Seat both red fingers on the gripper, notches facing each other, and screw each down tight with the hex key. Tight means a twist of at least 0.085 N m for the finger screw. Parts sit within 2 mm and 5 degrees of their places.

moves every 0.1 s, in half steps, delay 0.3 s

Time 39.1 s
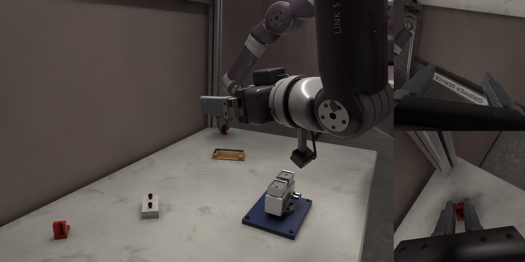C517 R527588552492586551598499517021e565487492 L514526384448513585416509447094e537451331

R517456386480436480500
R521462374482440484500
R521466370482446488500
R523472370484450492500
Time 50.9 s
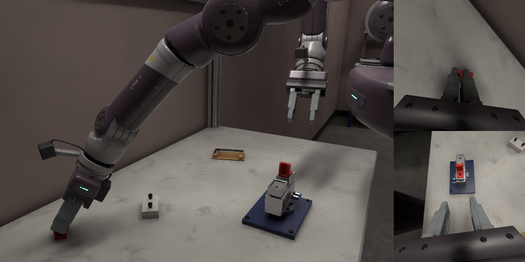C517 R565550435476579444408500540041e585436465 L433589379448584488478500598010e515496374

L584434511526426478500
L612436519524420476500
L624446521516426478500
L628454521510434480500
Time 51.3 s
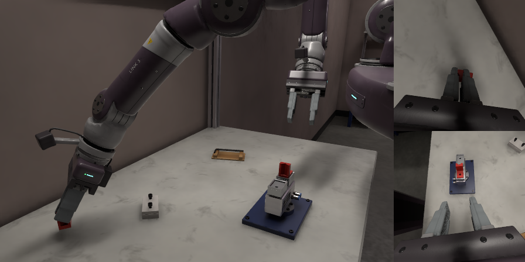C517 R565551435476579444408500540041e585436465 L437581380455588486459494591010e516486375

L630458521508440482500
L632460521504442484500
L632462521502442484500
L632464521500442484500
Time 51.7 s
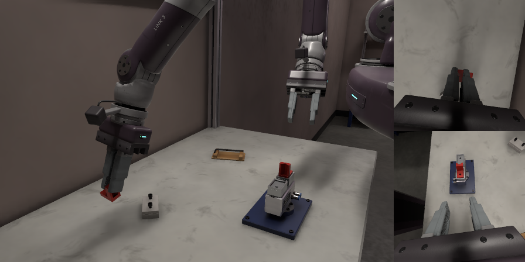C517 R565551435476579444408500539041e585436465 L462569384478596481417491554010e524468378

L634466521496444486500
L634468521494444486500
L634468523492440486500
L636472523488436486500
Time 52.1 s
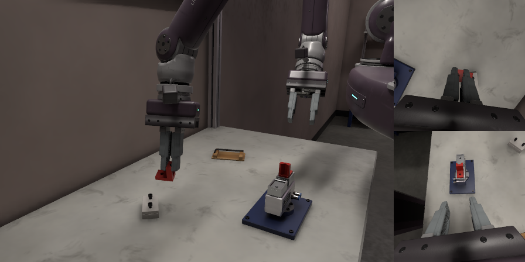C517 R565551435476579444408500539041e585436465 L490561389496597478401499514010e535454381

L636478521484432484500
L632488519478422484500
L620500517472416482500
L584518513472428484500
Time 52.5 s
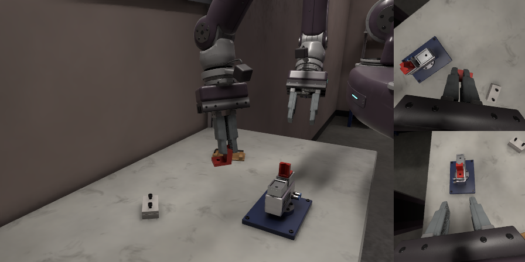C517 R565551435476579444408500539041e585436465 L515555394512596475403505476010e547446384

L544534508476446488500
L518540502486470494500
L506536500
L504520498
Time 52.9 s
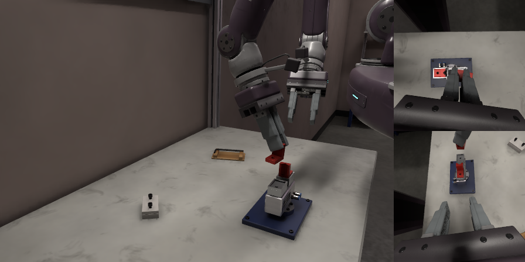C517 R565550435476579444408500540041e585436465 L542555398537589472433505426010e549448390

L504506498
L502500498
hold
hold
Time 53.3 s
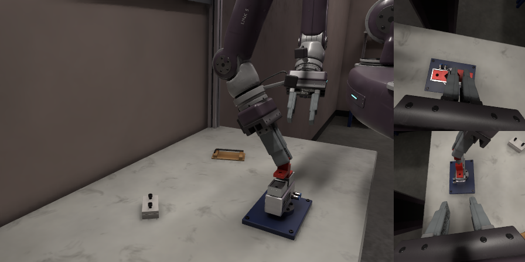C517 R565551435476579444408500540041e585436465 L545563399546584472448500415010e544454393

hold
L500498498
hold
hold
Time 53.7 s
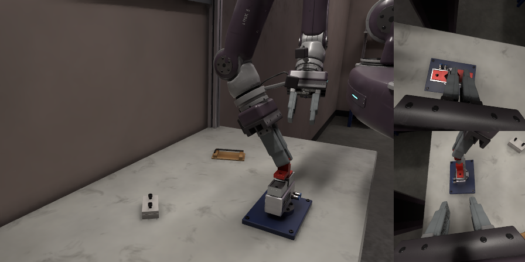C517 R565551435476579444408500540041e585436465 L546563399546584472448500415010e544454393

hold
L498502498500498500500
L496506498
L496508498e490504504
Re500500502 L498508498e488502508
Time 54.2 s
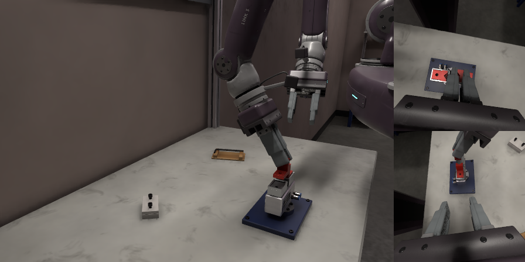C517 R565551435476579444408500540041e585436465 L545563399546584472448500415010e544454393

Re502500500 L500510500e488504508
Re504500498 L500510500e490506506
L500508498
L502508498
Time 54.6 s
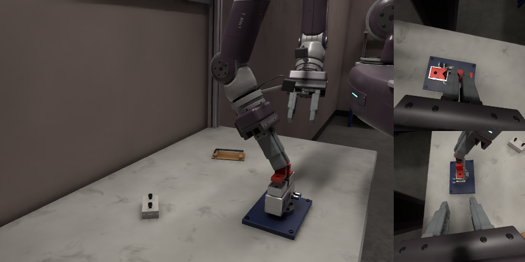C517 R565551435476579444408500540041e584436465 L544565399546584472449500414010e542455394

L502508498
L502506498
L502506498
L502508498
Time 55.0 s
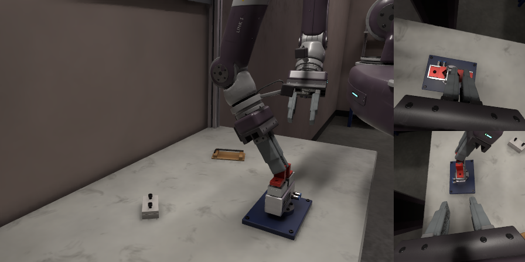C517 R565551435476579444408500540041e585436465 L544567399546584472449500414010e540456395

L502498498
L500494498
hold
hold
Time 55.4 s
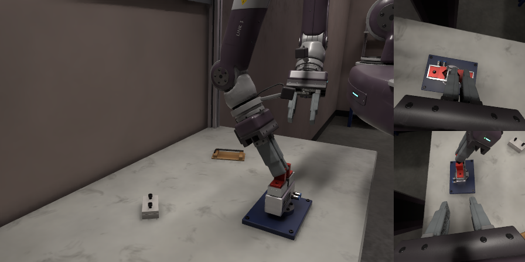C517 R565551435476579444408500540041e585436465 L544569399546584473449500414010e540458396

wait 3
L500498496
L500496496500498502500
hold
Re502500500 Le492494506
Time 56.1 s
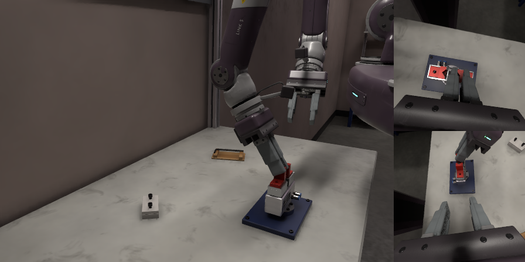C517 R565551435476579444408500540041e585436465 L544568399546584473449500414010e540457395

L502500496
L502504498
L502506500
L502498498
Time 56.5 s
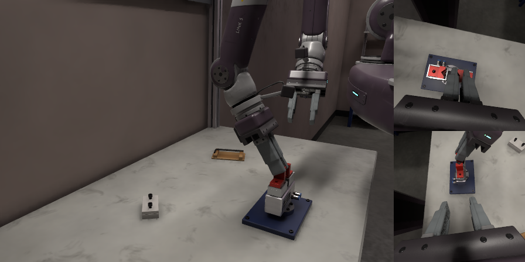C517 R565550435476579444408500540041e585436465 L544568398546585473449500414010e540456396

hold
hold
hold
hold
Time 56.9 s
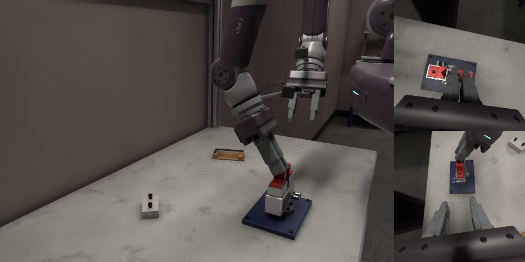C517 R565551435476579444408500540041e585436465 L544568398546585473449500414010e539456396

L502498500
L502498500500502500500
L502496500
hold
Re502500500 L502498500e492498508
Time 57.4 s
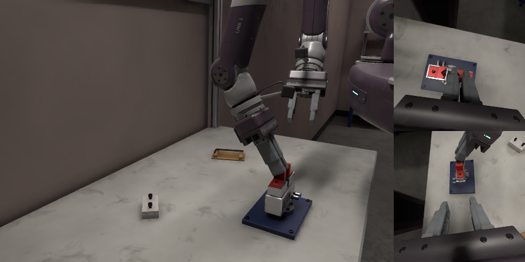C517 R565551435476579444408500540041e585436465 L544568398546585473449500414010e539456396

L502500500
L502504500
L502504498
L502506498
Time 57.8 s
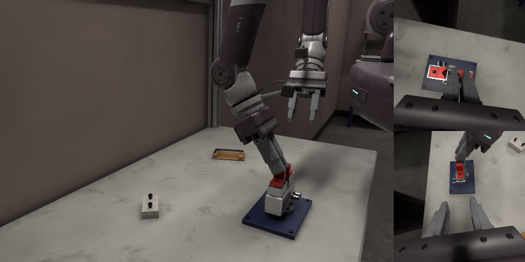C517 R565550435476579444408500540041e585436464 L544567399546585472449500414010e539455397

L500508498500500500500
L500498498
hold
hold
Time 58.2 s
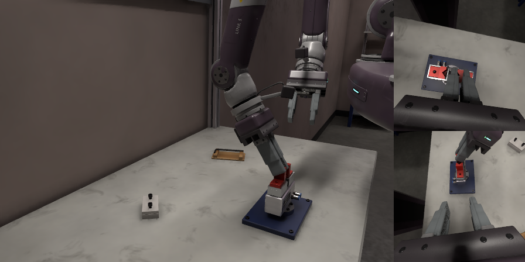C517 R565550435476579444408500540041e585436464 L544568399546585472449500414010e538456397

hold
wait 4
L502496498
hold
L502500498
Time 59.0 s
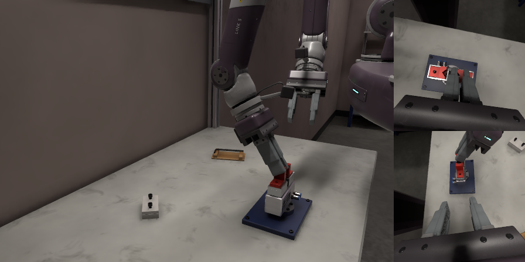C517 R565551435476579444408500540041e585436464 L544568399546584473449500414010e538456397

L502502500
L502502500
L502504498
L502504498
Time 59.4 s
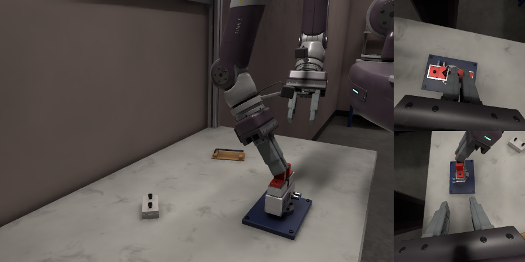C517 R565551435476579444408500540041e585436464 L544568399546585472449500414010e538456397

L502504498
L502506498
L502498498
hold
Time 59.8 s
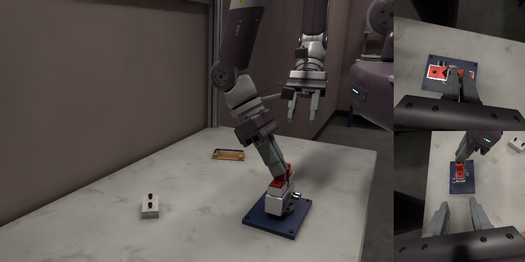C517 R565550435476579444408500540041e585436464 L544569399546584472449500414010e538457397

hold
hold
hold
hold
